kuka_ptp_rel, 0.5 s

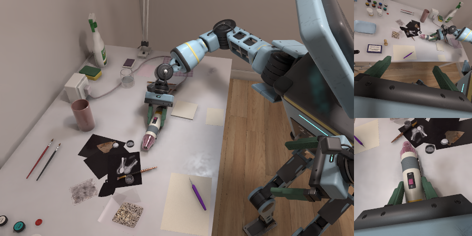R joints 139 105 -126 101 -56 46 -67, 420 -514 780, 51 48 -72, 68 -73 0, 45. L joints 112 30 -38 129 -90 89 39, 396 35 1105, 27 -69 -67, -86 -49 16, 110. Torso joints 330. Camera 776 191 1601, -38 -59 -71, -84 55 0

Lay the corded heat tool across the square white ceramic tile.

R: PTP_REL {A1 -1.26, A2 1.62, A3 7.97, A4 2.34, A5 -2.76, A6 5.23, A7 5.68}
R: GRIP(34.7)
L: PTP_REL {A1 -0.01, A2 -0.03, A3 -0.03, A4 -0.05, A5 -0.03, A6 0.00, A7 -0.03}
